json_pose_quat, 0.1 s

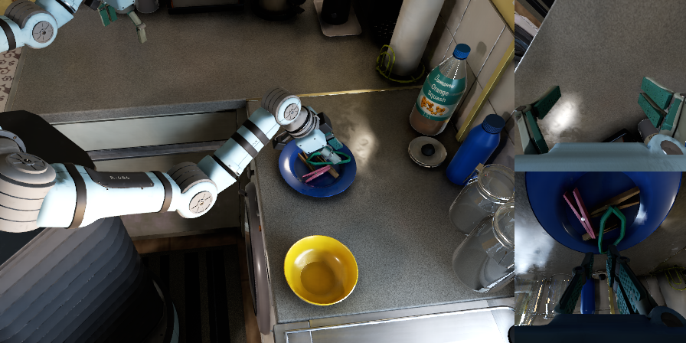R 592 -437 73, 46 -37 -81, 69 72 6, 22. L 552 212 120, 0 0 -100, 0 100 0, 120. Camera -13 -683 891, 45 35 -82, 62 -78 1
{"right": {"position": [0.592, -0.437, 0.073], "rotation": [0.295, 0.365, 0.879, -0.086], "gripper": 0.022}, "left": {"position": [0.552, 0.212, 0.120], "rotation": [0.000, 0.000, -1.000, 0.000], "gripper": 0.120}}

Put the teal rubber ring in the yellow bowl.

{"right": {"position": [0.594, -0.437, 0.069], "rotation": [0.304, 0.365, 0.875, -0.097]}}
